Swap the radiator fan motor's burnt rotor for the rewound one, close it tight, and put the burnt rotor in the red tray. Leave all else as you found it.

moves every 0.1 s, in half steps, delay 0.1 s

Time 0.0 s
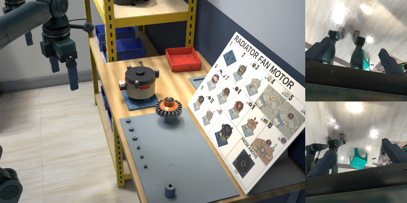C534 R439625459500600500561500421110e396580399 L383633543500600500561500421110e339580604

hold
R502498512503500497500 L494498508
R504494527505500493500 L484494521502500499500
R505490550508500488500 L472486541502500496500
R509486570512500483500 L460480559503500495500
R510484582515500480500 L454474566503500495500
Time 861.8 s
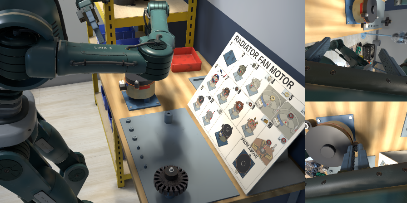C534 R505649515500600501591499542009e502598439 L451634552541559430495425434110e353606597

hold
R500500500
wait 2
R501500502500460500500
R501500502500422500500
R500500500500408500500
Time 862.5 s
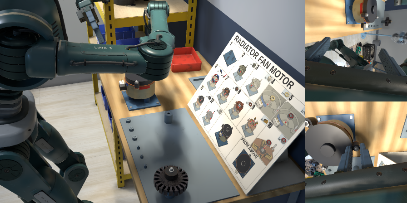C534 R505649515500600501585499552019e502598439 L451634552541559430495425434110e353606597

R500500500500406500500
R500500500500406500500
R500500500500406500500
R500500500500406500500
R500502500502408499500
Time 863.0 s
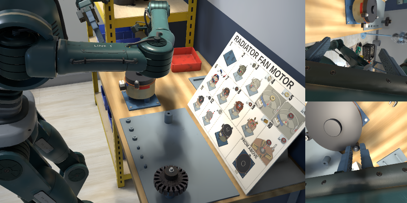C534 R505649515499600501515500599018e502596439 L451634552541559430495425434110e353606597

R500500500502408499500
R502500499500406500500
R503500500500406500500
R500498500500412500500
R500500500500446500500
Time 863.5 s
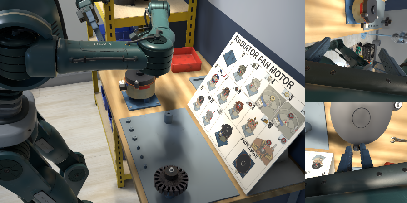C534 R505649515499600500434499575018e502595439 L451634552541559430495425434110e353606597

R500500500500478500500
hold
hold
R500500500500502500482
hold
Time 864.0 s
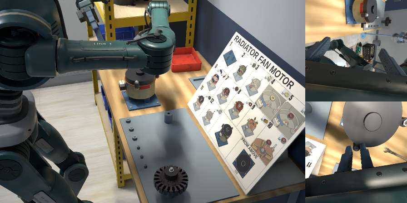C534 R505649515499600500418499557018e502594440 L451634552541559430495425434110e353606597

hold
hold
hold
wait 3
R500500500500510500500
R500500500500520500500
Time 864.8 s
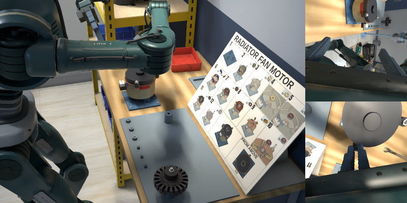C534 R505649515499600500418499557009e502594440 L451634552541559430495425434110e353606597

R500500500500522500500
R500500500500522500500
R500500500500514500500
hold
hold
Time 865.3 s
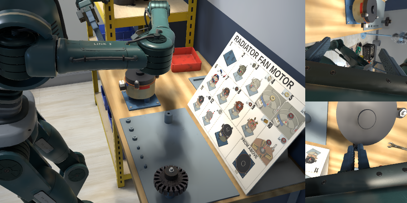C534 R505649515499600500429499570009e502594440 L451634552541559430495425434110e353606597

R500500500500510500500
R500500500500520500500
R500500500500522500500
R500500500500522500500
R500500500500514500500
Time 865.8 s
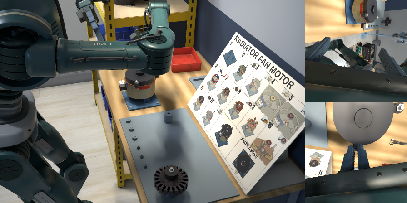C534 R505649515499600500438499578009e502594440 L451634552541559430495425434110e353606597

hold
hold
R500500500500510500500
R499502498500518500500
R499502498500522500500
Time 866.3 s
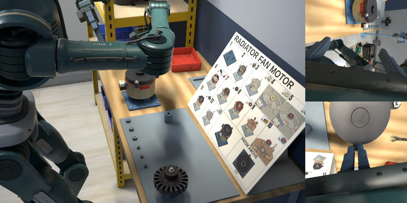C534 R505649515499600500445499583009e502595439 L451634552541559430495425434110e353606597

R499502498500522500500
R499502498500514500500
hold
hold
R499502498498510501500
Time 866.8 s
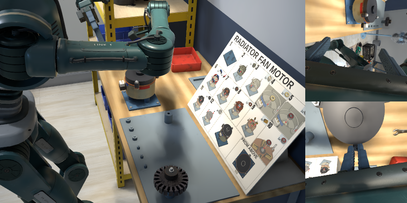C534 R505649515500600501458499591009e502595439 L451634552541559430495425434110e353606597

R497502500498520501500
R497502500498522501500
R497502500500520500500
R497500500500514500500
hold
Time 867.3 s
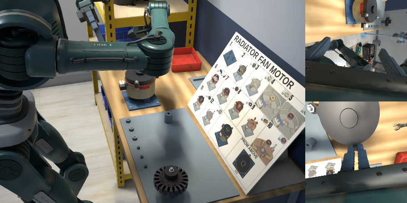C534 R505649515500600500472499596009e502595439 L451634552541559430495425434110e353606597

hold
R497502500501508502500
R497502500501518502500
R497502500498522501500
R498502501498522501500
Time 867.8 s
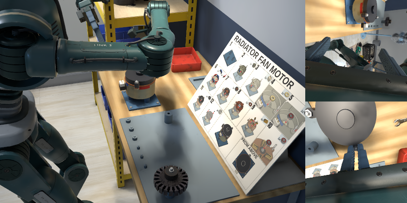C534 R505649515500600501481499598009e502595439 L451634552541559430495425434110e353606597

R498502501500514500500
hold
hold
R498502501501508502500
R498502501501518502500
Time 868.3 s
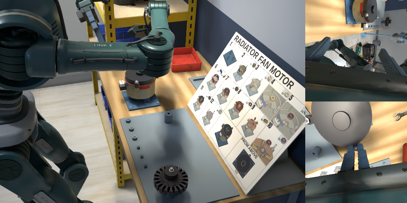C534 R505649515500600501491499600009e502595439 L451634552541559430495425434110e353606597

R498500501500524500500
R498500501500522500500
R500500503500514500500
hold
hold
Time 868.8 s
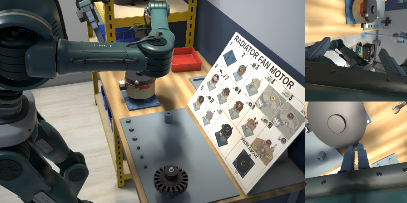C534 R505649515500600501509499600009e502596439 L451634552541559430495425434110e353606597

hold
R500500500500512500500
R500500500500526500500
R499500498500532500500
R499500498501532502500
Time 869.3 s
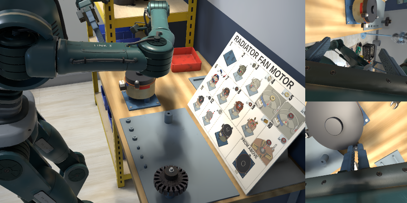C534 R505649515500600501521499598009e502596439 L451634552541559430495425434110e353606597

R499500498501532502500
R500500500500534500500
R500500500500534500500
R500500500500532500500
R500500500500532500500
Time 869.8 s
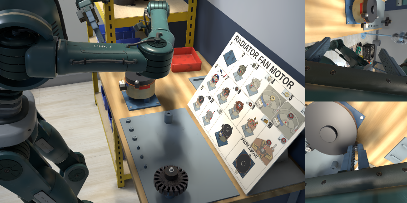C534 R505649515500600501550499587009e502596439 L451634552541559430495425434110e353606597

R500500500500532500500
R500500500500532500500
R499500498500532500500
R499500498500532500500
R499500498500532500500
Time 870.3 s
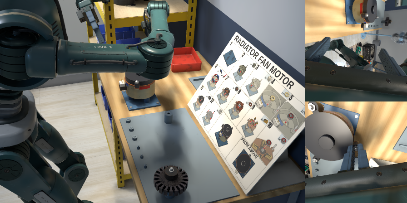C534 R505649515500600501573499568009e502597439 L451634552541559430495425434110e353606597

R499500498500532500500
R500500500500532500500
R500500500500524500500
R500500500500516500500
R500500500500512500500
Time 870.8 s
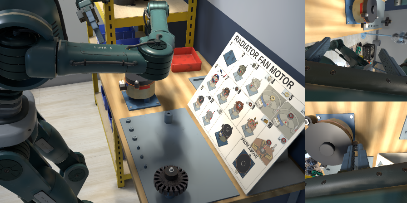C534 R505649515501600501588499547010e502598439 L451634552541559430495425434110e353606597

R500500500500512500500
R500500500500498500500
hold
hold
hold
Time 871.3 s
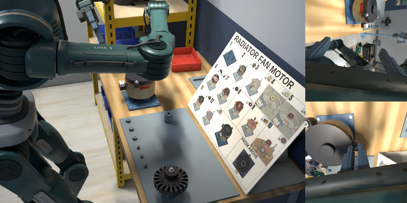C534 R505649515501600501589499545009e502598439 L451634552541559430495425434110e353606597

hold
R500500500500514500500
R500500500500530500500
R500500500500538500500
R500502500500536500500
R500502500500524500500
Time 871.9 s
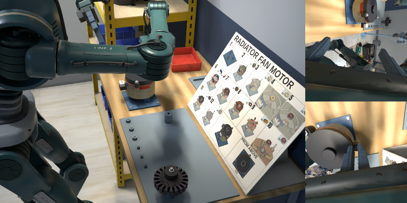C534 R505649515501600501597499526010e502598439 L451634552541559430495425434110e353606597

hold
hold
R500502500500502500514
R500502500500500500511
hold
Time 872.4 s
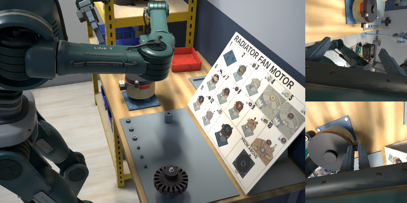C534 R505649515501600501598499519015e502598439 L451634552541559430495425434110e353606597

hold
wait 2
R497490500500494500500
R497478500500484500500
R499472498498476501500
R497476497498470501500
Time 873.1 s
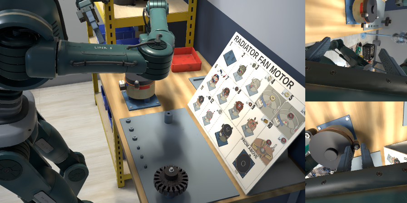C534 R505647515501600501597499524021e502597439 L451634552541559430495425434110e353606597

R497482497500466500500
R498490494500464500500
R496494495500464500500
R496496495500466500500
R496494495500466500500
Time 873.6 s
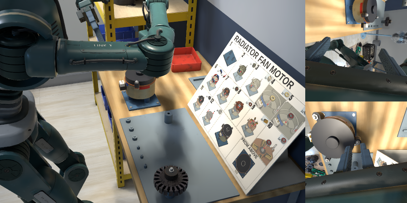C534 R504643513500600500585500553021e502595438 L451634552541559430495425434110e353606597

R496494495500466500500
R495496497500466500500
R496496498500466500500
R497498497500466500500
R499498496500466500500
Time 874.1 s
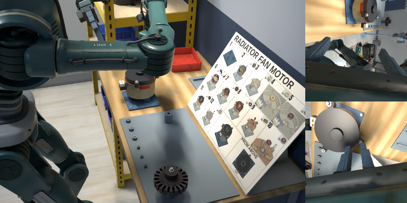C534 R503642513500600500564499577021e503593437 L451634552541559430495425434110e353606597

R496498495500466500500
R493498495500464500500
R492498494500466500500
R494498492500466500500
R494500489500466500500
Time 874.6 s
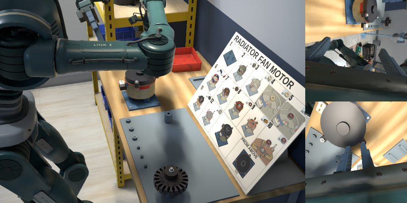C534 R502641511500600501536499593021e503593436 L451634552541559430495425434110e353606597

R491500489500466500500
R491500489500466500500
R492502491500466500500
R492502491500466500500
R494500489498466501500
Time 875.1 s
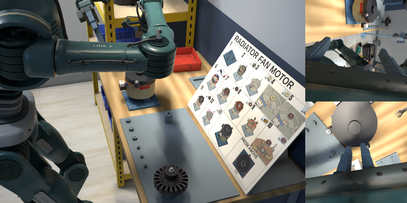C534 R500641509500600501504499600021e503593433 L451634552541559430495425434110e353606597

R494500489500466500500
R494500489500466500500
R491500489500466500500
R491500489500466500500
R492500491500466500500
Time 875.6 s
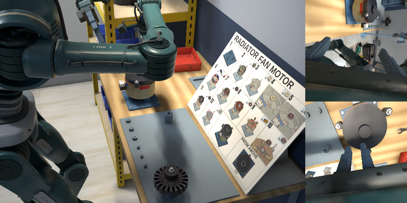C534 R498641506500600500472500596021e504593431 L451634552541559430495425434110e353606597

R492500491500464500500
R491500492500464500500
R491500492500466500500
R492500491500466500500
R492500491500466500500
